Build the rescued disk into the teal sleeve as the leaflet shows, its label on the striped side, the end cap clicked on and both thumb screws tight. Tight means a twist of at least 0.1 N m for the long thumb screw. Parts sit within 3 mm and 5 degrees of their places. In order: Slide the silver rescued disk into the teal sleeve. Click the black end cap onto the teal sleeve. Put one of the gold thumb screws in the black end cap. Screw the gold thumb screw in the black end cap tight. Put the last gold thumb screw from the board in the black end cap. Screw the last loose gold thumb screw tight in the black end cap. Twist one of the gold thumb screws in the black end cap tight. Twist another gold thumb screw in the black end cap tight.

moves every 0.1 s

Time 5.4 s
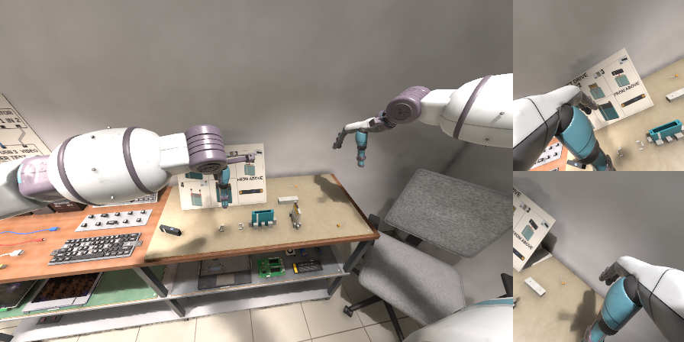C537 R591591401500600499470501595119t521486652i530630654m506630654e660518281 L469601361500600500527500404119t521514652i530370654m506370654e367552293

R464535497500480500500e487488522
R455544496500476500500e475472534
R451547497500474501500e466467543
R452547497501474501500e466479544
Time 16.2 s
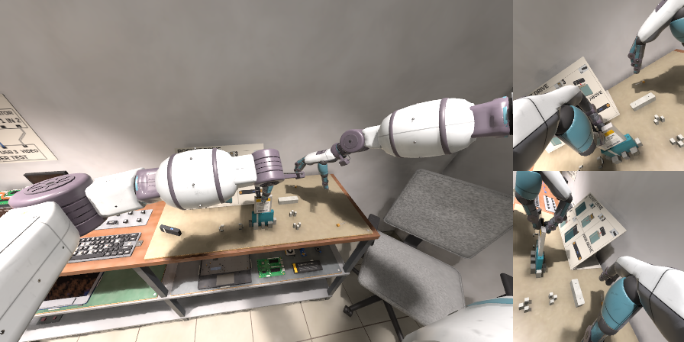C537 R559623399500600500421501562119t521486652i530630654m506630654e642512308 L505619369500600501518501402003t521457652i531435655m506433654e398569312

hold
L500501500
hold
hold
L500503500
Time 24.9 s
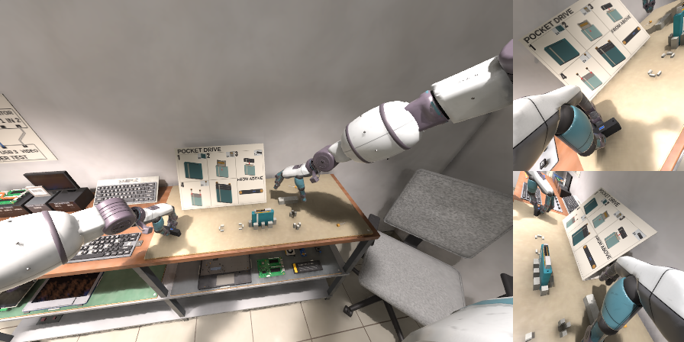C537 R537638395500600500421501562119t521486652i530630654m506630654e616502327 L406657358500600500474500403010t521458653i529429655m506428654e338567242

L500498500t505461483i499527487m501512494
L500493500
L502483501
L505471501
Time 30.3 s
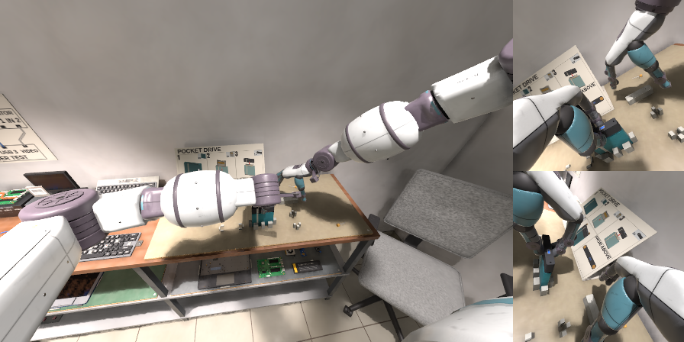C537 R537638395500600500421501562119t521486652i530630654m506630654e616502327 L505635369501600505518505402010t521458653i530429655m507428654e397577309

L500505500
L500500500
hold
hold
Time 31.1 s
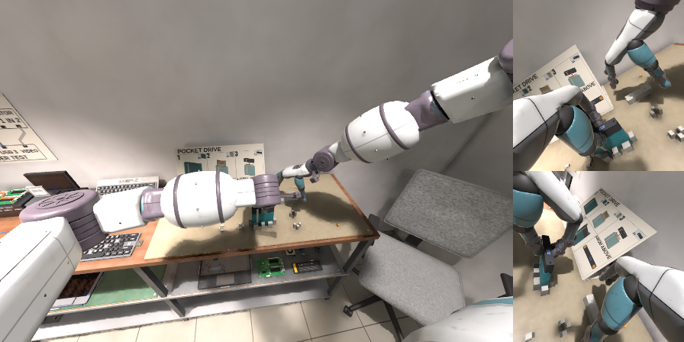C537 R537638395500600500421501562119t521486652i530630654m506630654e616502327 L505635369501600505518505402010t521458653i530429655m507428654e397578309

L499500501500502500500
hold
L500500500500501500500t508462484i499529486m500511495
L500500500
hold
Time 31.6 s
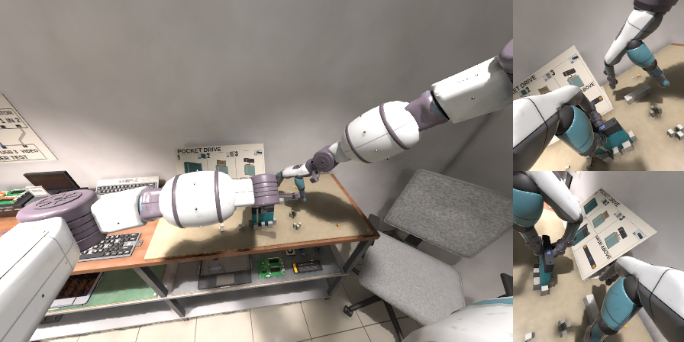C537 R537638395500600500421500562119t521486652i530630654m506630654e616502327 L505635369501600505516504401010t522458653i530429655m506428654e396577308

hold
L500501500
L500502500500501500500
L500503500
L500504500
L500506500
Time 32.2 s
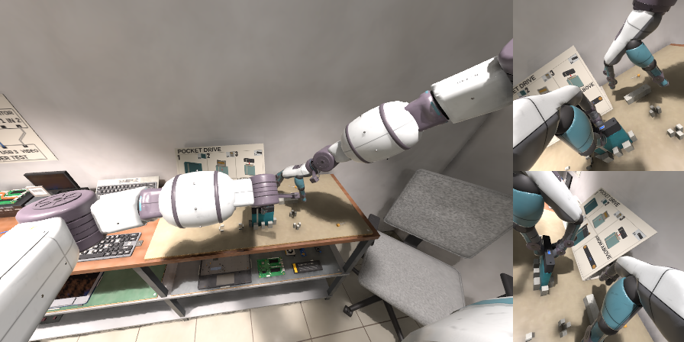C537 R537638395500600500421501562119t521486652i530630654m506630654e616502328 L505635369501600505515505401010t522458653i530429655m506428654e396578308

L500508500
L500510500
L500510500
R500501501 L500501501t505461482i499527487m500512494
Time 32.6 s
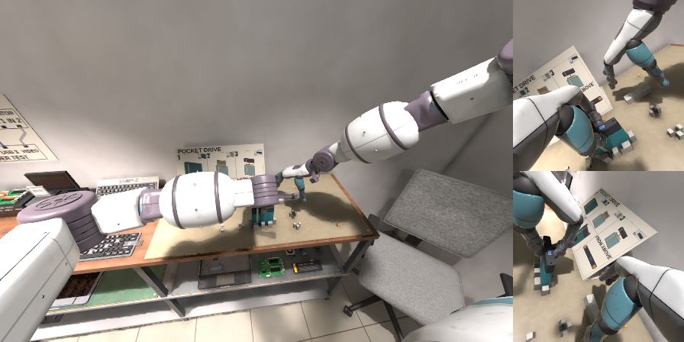C537 R537638395500600500421501562119t521486652i530630654m506630654e616502328 L505635369502600505515505401009t522458653i530429655m506428654e396578309

hold
L500501501
hold
hold
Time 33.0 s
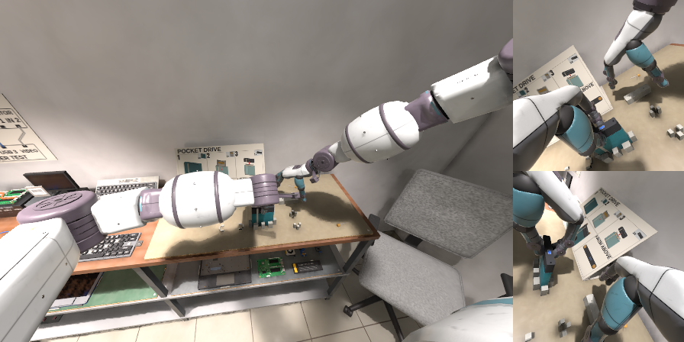C537 R537638395500600500421501562119t521486652i530630654m506630654e616502327 L505635369501600505515504401009t521458653i530429655m506428654e396578308

hold
Lt504470488i499521491m501509496
L500500500t501490497i499507498m500503499
Lt500501500i499500500m499500500
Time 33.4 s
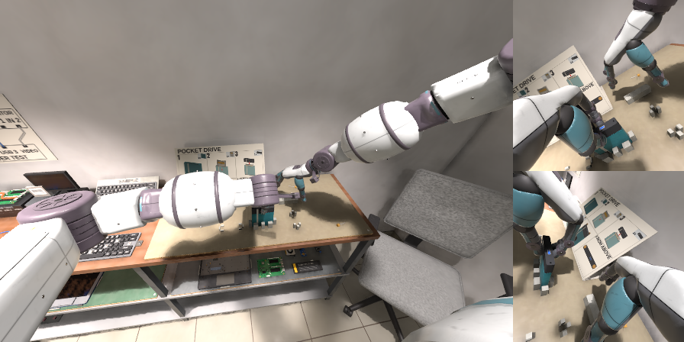C537 R537638395500600500421501562119t521486652i530630654m506630654e616502327 L505635369501600505515504401011t521459653i530428655m506427654e396578308

L500500500i500499500m500499500
hold
Lt500500499i500499500m500499500
Lt500502499i500497499m500497499
Lt500506500i500491499m500493499
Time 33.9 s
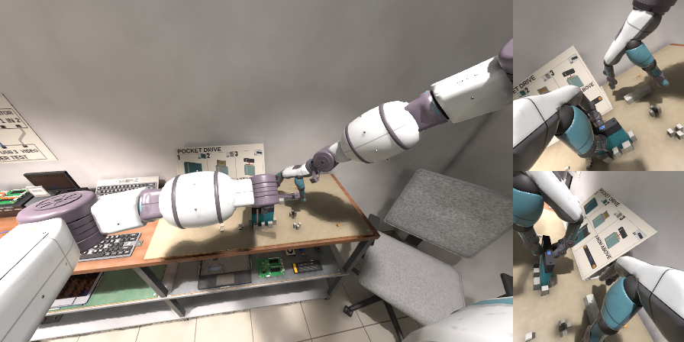C537 R537638395500600500421500562119t521486652i530630654m506630654e616502327 L505635369501600505515504401015t521461653i530426655m506426654e396578308

Lt500509500i500489499m500490500
Lt500509501i500489500m500489501
Lt500505501m500494501
hold
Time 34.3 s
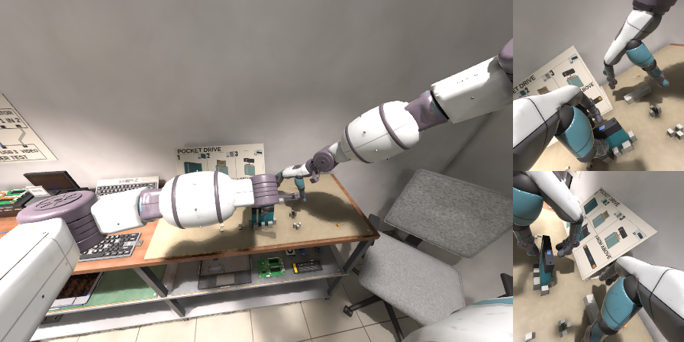C537 R537638395500600500421500562119t521486652i530630654m506630654e616502327 L505635369501600505515504401036t521471653i530414654m506414654e396578308

L500498500i499500500
L500493500
L500486500
L500479500
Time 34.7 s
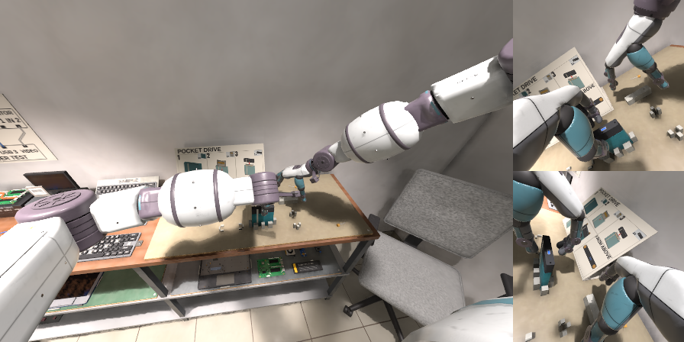C537 R537638395500600500421501562119t521486652i530630654m506630654e616502327 L505632369501600505515504401038t521472654i530413654m506413655e396577308

L500478501e500487504
R500500500 L500483500e500488503
L501490499
hold
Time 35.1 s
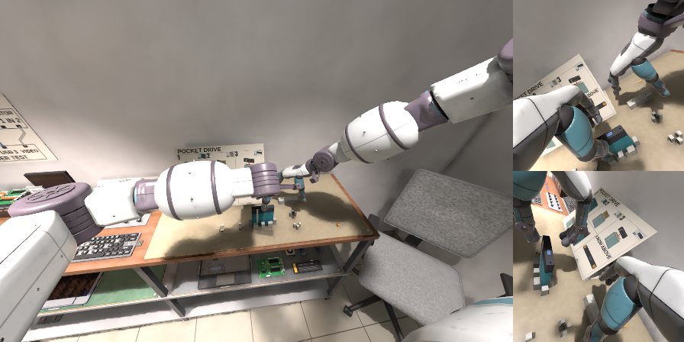C537 R537638395500600500421500562119t521486652i530630654m506630654e616502328 L505625369501600505515505401038t521472654i529413654m506413655e396573310

L500499500
hold
hold
hold
Lt500504501i499493502m500504497
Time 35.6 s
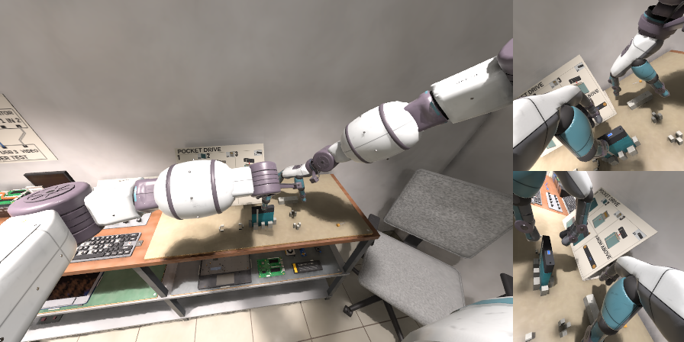C537 R537638395500600500421501562119t521486652i530630654m506630654e616502328 L505625369501600505515504401038t521472654i529413654m506413654e396573310

Lt500517502i497480503m501520483
Lt500531500i494467500m502528464
Lt501535498i494469497m502523454
Lt500525496i495479495m502511464
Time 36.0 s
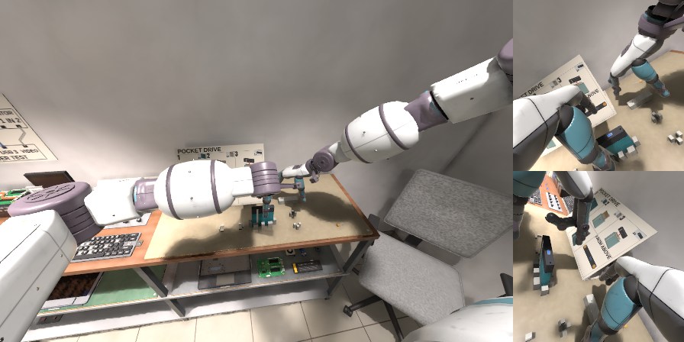C537 R537638395500600500421501562119t521486652i530630654m506630654e616502328 L505625369501600505515504401077t521507654i523376655m508444609e396573310

Lt500512497i498491497m501503478
Lm500502489
Lm500501494
hold
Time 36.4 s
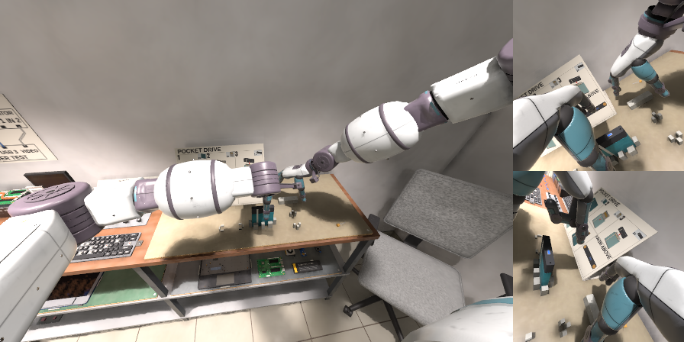C537 R537638395500600500421501562119t521486652i530630654m506630654e616502328 L505625369501600505515504401082t521513652i522375654m508446593e396573310

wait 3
R500499500 L500498500
R500498500e501499499 Le500502503
Re501499500 Le499506506
R500500500e501500500 L500501500e499511508
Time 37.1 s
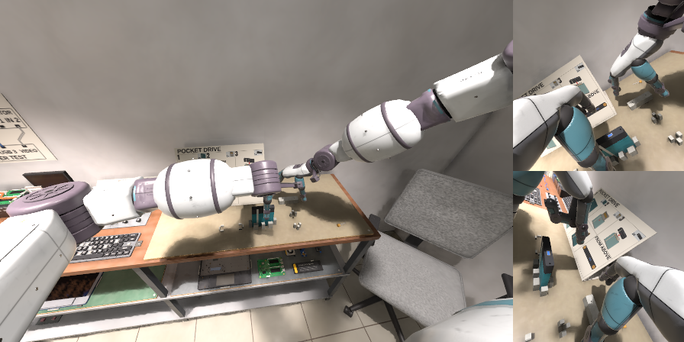C537 R537637395500600500421500562119t521486652i530630654m506630654e616501327 L505624368501600505515505401083t521513652i522375654m508446593e396573310

Re501500499 L500498501e499512509
Re502500498 Le500512510
Re503503497 Le500515511
Re505505496 Le500515511
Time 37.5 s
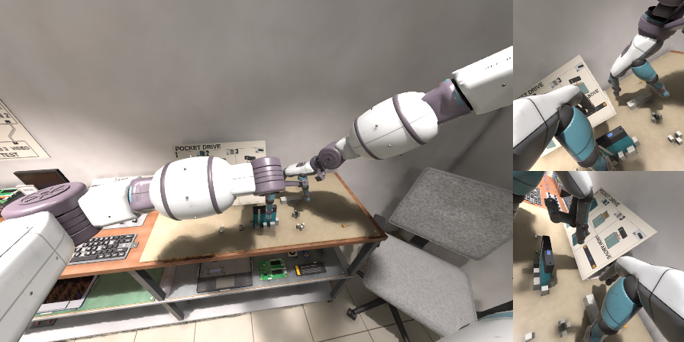C537 R538631389500600500421501562119t521486652i530630654m506630654e618496321 L506618363502600505515504401083t521513652i522375654m508446593e396572308

Re506506495 Le500515511
R500499500e506507494 L500499500e501514510
Re506509495 L500501500e501514509
R500500500e506509495 Le501511508
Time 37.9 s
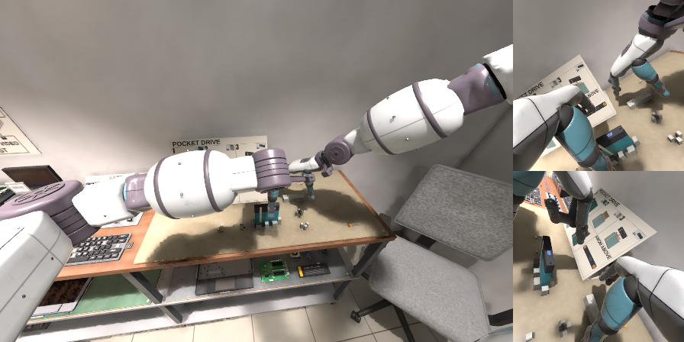C537 R540622383500600500421500562119t521486652i530630654m506630654e622489314 L508608357501600505515504401083t521513652i522375654m508446593e398569306

Re505508496 L500500500e501509507
R500502500 L500502500e501508505
Le501506503
hold
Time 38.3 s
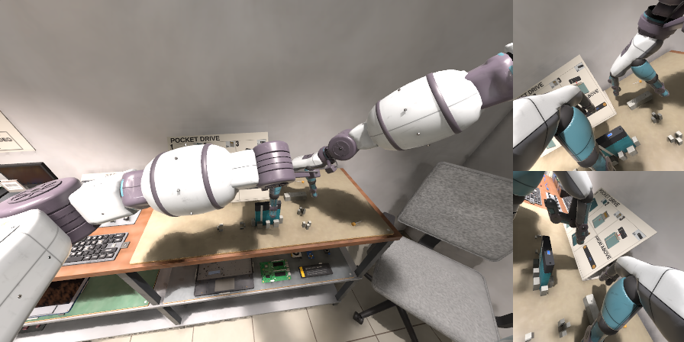C537 R540617381500600500421500562119t521486652i530630654m506630654e624486310 L509603355501600505515505401083t521513652i522375654m508446593e399567306

hold
hold
hold
hold
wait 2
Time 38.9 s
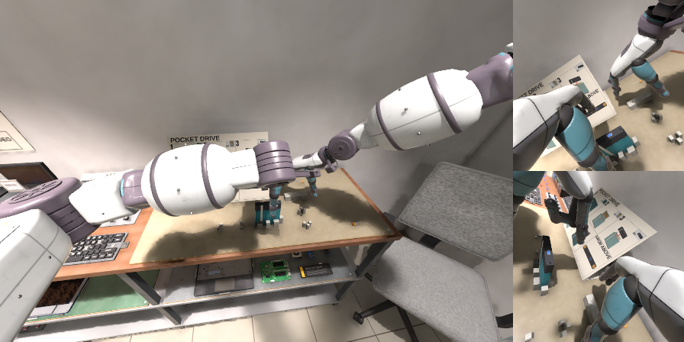C537 R540617381500600500421500562119t521486652i530630654m506630654e624486310 L509603355501600505515504401083t521513652i522375654m508446593e399567306

hold
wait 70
R504497494500502500500
R508494486500504500500
R513489475500507500500
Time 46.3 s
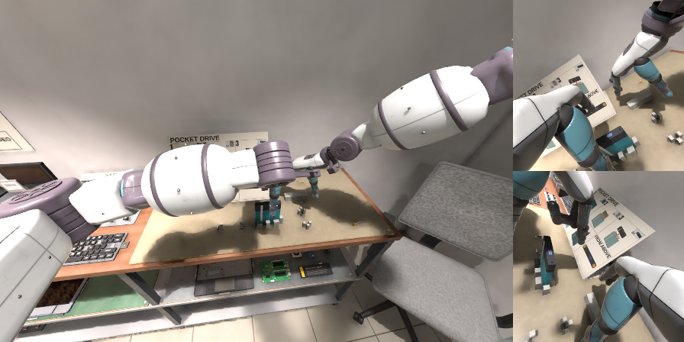C537 R542616379500600500423500564119t521486652i530630654m506630654e622482308 L509603355501600505515504401083t521513652i522375654m508446593e399567306

R518487466500510500500e456441484
R522486459500512500500e452440480 L501499501t500491501i499504500
R526489454500514499500e465452475 L504500506500501500500t500488501i499507500
R529492451499515499500e487466470 L509500512500502500500t500487501i500509500
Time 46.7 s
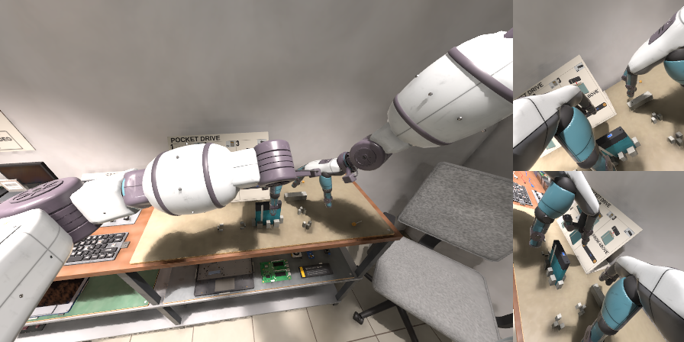C537 R549611366499600500432499573119t521486652i530630654m506630654e607460300 L509603356501600505515504401075t521508653i521380655m508446593e400567307

R531497451499515499500e502478470 L518501523499503500500t500489501i500507499
R529500455499514499500e507485474 L527499534499504500500t500489500i500508499
R521502466499510499500e505491482 L534500545499506501500t500489500i500509500
R512502479499506499500e502494489 L537500552500507501500t500490495i500510496
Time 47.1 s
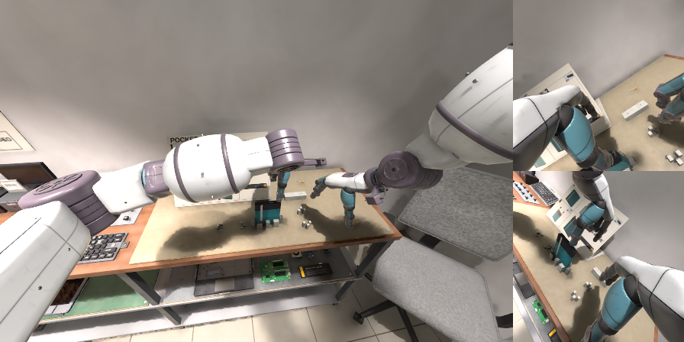C537 R561609346500600500450499586119t521486652i530630654m506630654e609453289 L518603369501600503509503400052t521491653i521392655m508446593e409565311

R504501491e499497496 L538501555500508500500t502489488i501510490
R501501497499501500500e499498499 L538501556500508499500t502491484i502509485
R500500500e499499501 L539502555500507499500t502494487i503508485
Re500500501 L540507553500507500500t501494491i502508491e548484512
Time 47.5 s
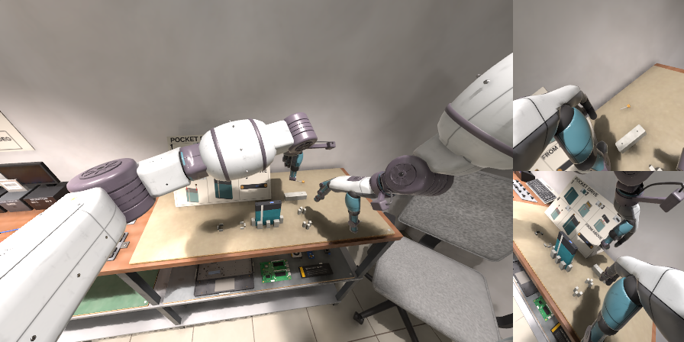C537 R563610343500600500452500588119t521486652i530630654m506630654e609452288 L532603388500600501499501400033t523479639i523405641m508446593e427562317

L540514553501507500500t501492496i502509497e550482510
L537522552501507499500t500490498i501506499e552493507
R500500500500500500500 L532536544501506499500t500492500i501505500e550511502
L524545534501505499500t500495500i500504500e543520498
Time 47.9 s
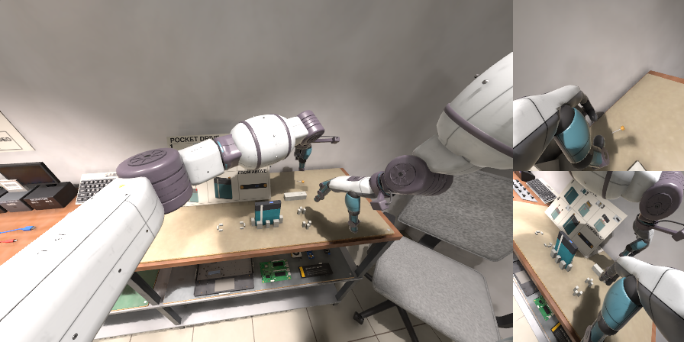C537 R563610343500600500452500588119t521486652i530630654m506630654e608452288 L548612411499600498489498401017t524468634i526415635m508446593e449558320

L515546522t500502499i500502499e530522496
R499500500 L507538513502502499500t501494497i502510496m500500497
L503528504t500501500i500501500m500499500
L500518501i500500501m500500501
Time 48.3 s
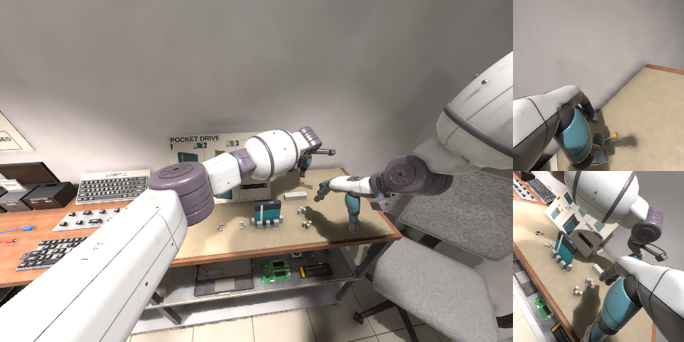C537 R563610343500600500452500588119t521486652i530630654m506630654e608452288 L553627417500600499485499401010t525464632i527422633m508446591e458566319

Lt500501501i499496502m500500502
L500503500
Lt500499500
hold
hold
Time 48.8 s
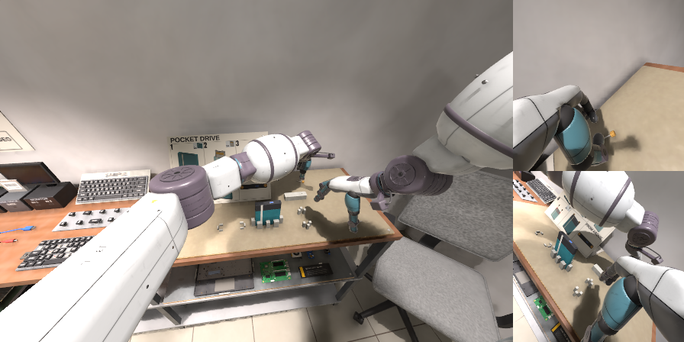C537 R563610343500600500452500588119t521486652i530630654m506630654e608452288 L553630417500600500485500401013t524465633i526419635m508446593e458567318

hold
L502505499500499500500
L504511498500498500500
L507519497500498500500
L508523497500497500500
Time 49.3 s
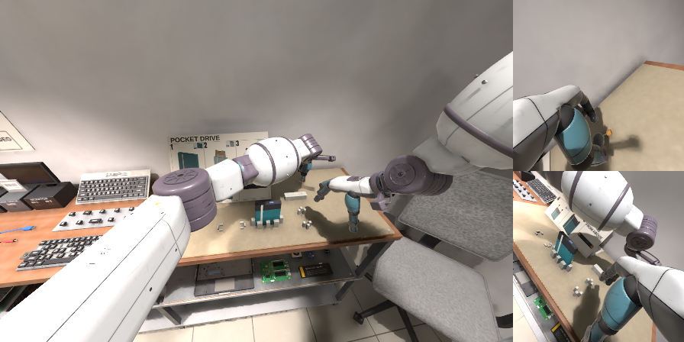C537 R563610343500600500452500588119t521486652i530630654m506630654e608452288 L554633416500600500487500401013t524465633i526419635m508446593e460569318

L507524498e511509497
L504520499
L501514500501499500500
L501509499
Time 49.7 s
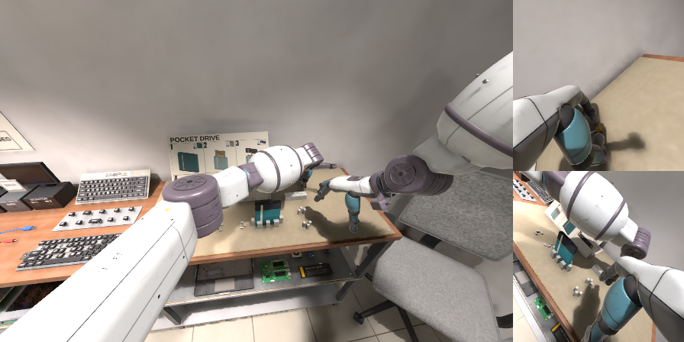C537 R563610343500600500452500588119t521486652i530630654m506630654e608452288 L556641416500600499490500401013t524465633i526419635m508446593e464573317

L500504500
hold
L500500500
Lt500497500i500503500
Lt500495500i501505500
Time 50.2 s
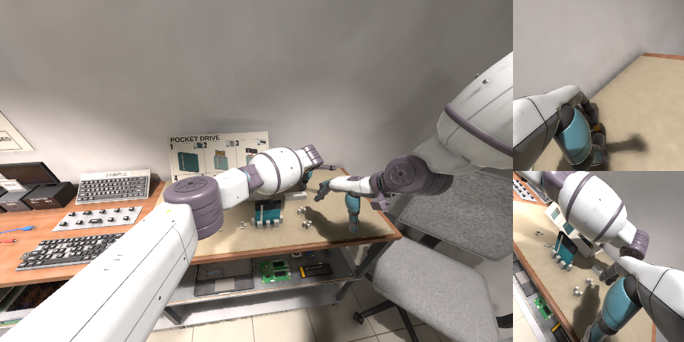C537 R563610343500600500452500588119t521486652i530630654m506630654e608452288 L556643416500600500490500401012t524465633i526419635m508446593e464573316

L500501500
Li501505500
Li500505500
Lt500499500i500505500
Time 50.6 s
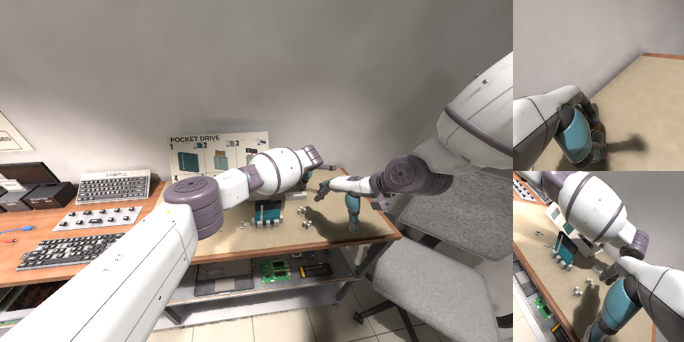C537 R563610343500600500452500588119t521486652i530630654m506630654e608452288 L556643416500600500490500401004t524460633i527426635m508446593e464574316

Lt500497500i500504500
Lt500496500
Lt500496500
Lt500499499i500502499
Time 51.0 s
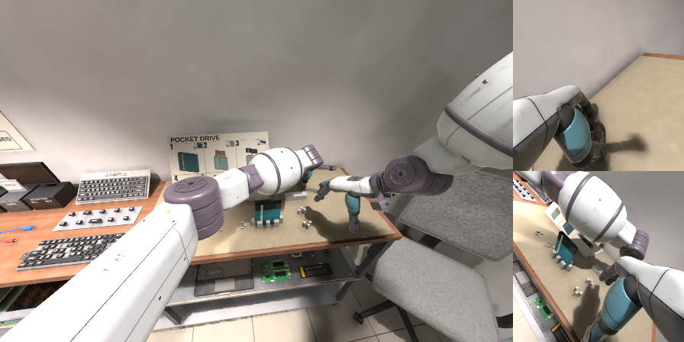C537 R563610343500600500452500588119t521486652i530630654m506630654e608452288 L557643416501600500490500401000t524458634i527428635m508446593e464574316

Lt501495497i502507497m500500497
Lt501490494i502511494m500501496
Lt501489495m500500496
Lt502488495i502511495m500500496
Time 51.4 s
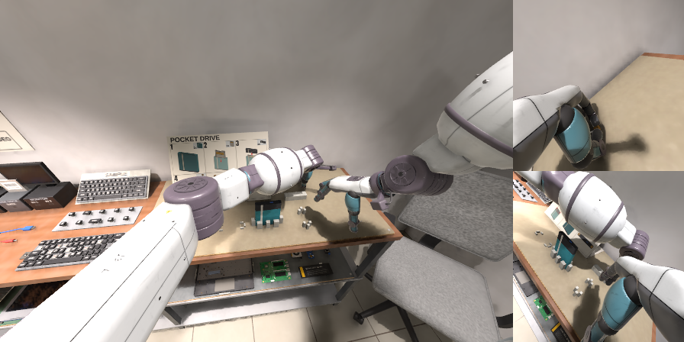C537 R563610343500600500452500588119t521486652i530630654m506630654e608452288 L556643416500600500490500401000t524457632i527430635m508446589e464574316

Lt501489496m500500496
Lm500500496
Lt501491496i501510495m500500496
L500500500t502493497i501508495m500500496
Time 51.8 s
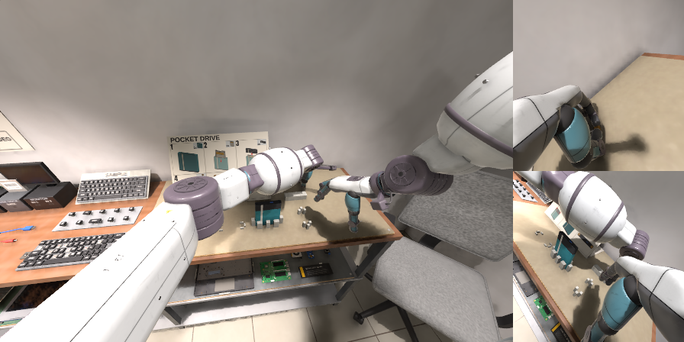C537 R563610343500600500452500588119t521486652i530630654m506630654e608452288 L557643416500600500490500401000t524456632i528430635m508446584e464574316

L500495500t502494497i501507496m500500496
L499489500t502494498m500499497
L498477499t501495498i500506497m500499498
L496468496499500497500m500499498
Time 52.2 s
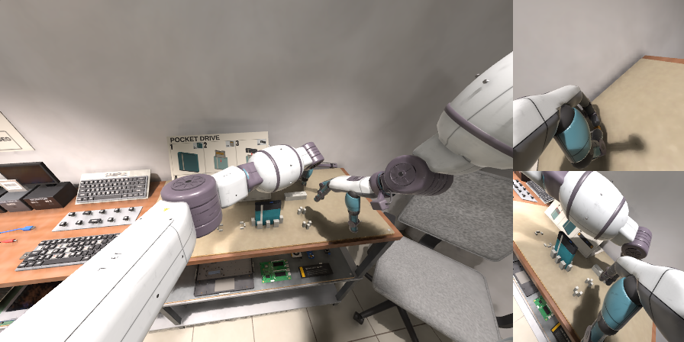C537 R563610343500600500452500588119t521486652i530630654m506630654e608452288 L556638415500600500490500401000t524457633i528430635m509445580e462572317

L488457489498499491500e462487506
L478452481497498485500e440492503
L468451472496496479500e422503496
L462456465495496475500e416516487
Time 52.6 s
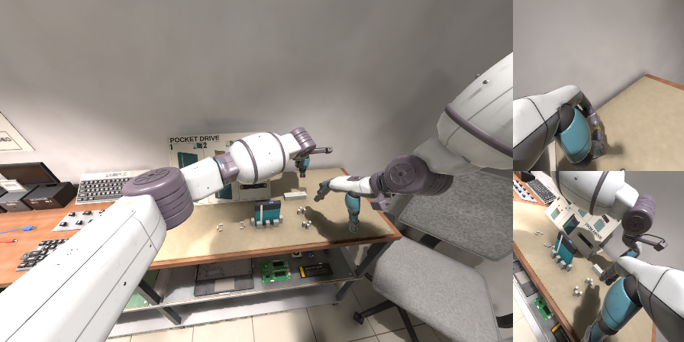C537 R563610343500600500452500588119t521486652i530630654m506630654e609452288 L550620408519598498493500400000t524457633i527430635m509445578e441569318

L457457461495496471500e411526476
L454455457495495467500e412534465
L452459453495494465500t501495498i501505497e415542454
L451466451496494463500e422550444
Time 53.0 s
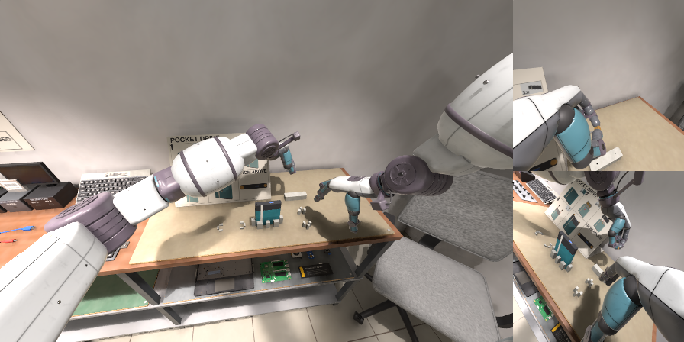C537 R563610343500600500452500588119t521486652i530630654m506630654e609452288 L534602391558582497499497400000t524457633i527430635m509445578e406582305

L451477450497494463500e432556434
L451489450497494464500e441559425
L452497451498494464500e443545421
L453504451499493463500e442529420
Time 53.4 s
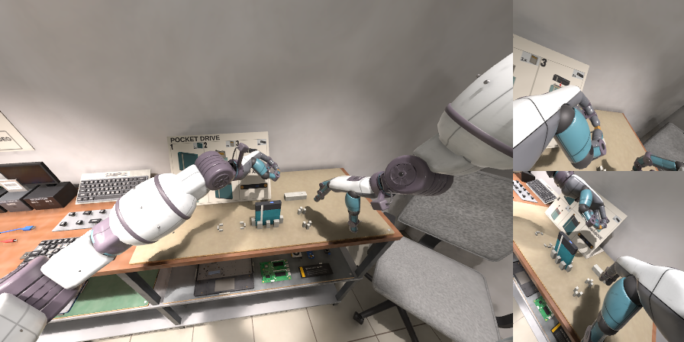C537 R563610343500600500452500588119t521486652i530630654m506630654e609452288 L516594372589545503506493400000t524457633i527430635m509445578e381603277

L457507454500494465500e453524421
L465512459500495470500e474534426
L475515470500497478500e494538438
L486520481500498486500e503532456
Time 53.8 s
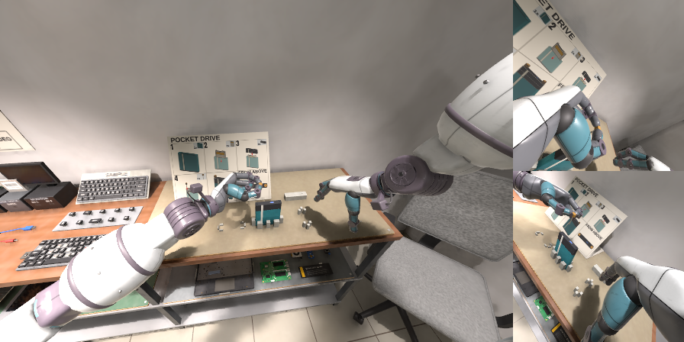C537 R563610343500600500452500588119t521486652i530630654m506630654e609452288 L502595356599507511511490401000t524457633i527430635m509445578e369615248

L493519492500499492500e505520474
L498517497e503510488
L499512500500500498500e501504495
L500506500i501506497e500501498
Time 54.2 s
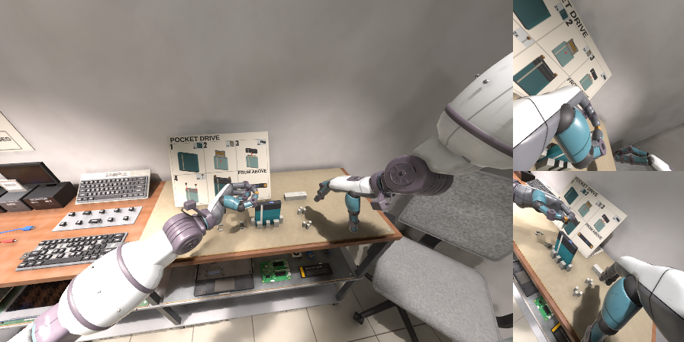C537 R563610343500600500452500588119t521486652i530630654m506630654e608452288 L500601354599500512512490401000t524457633i527430635m509445578e370620241

hold
hold
hold
L501502500499500499500
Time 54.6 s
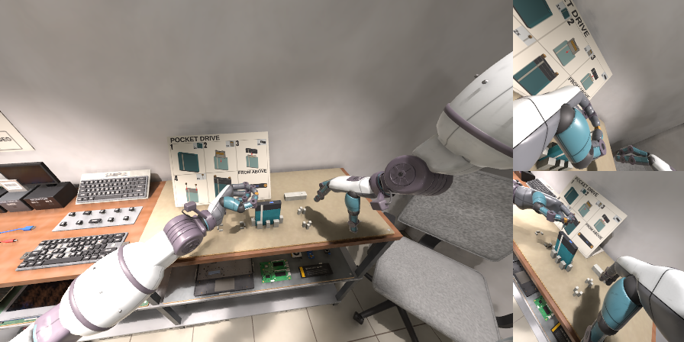C537 R563610343500600500452500588119t521486652i530630654m506630654e608452288 L500602354599500512512490401000t524457633i527430635m509445578e370620241

L501502500499500497500
L501503500499500496500
L500502500499500496500
L500502500
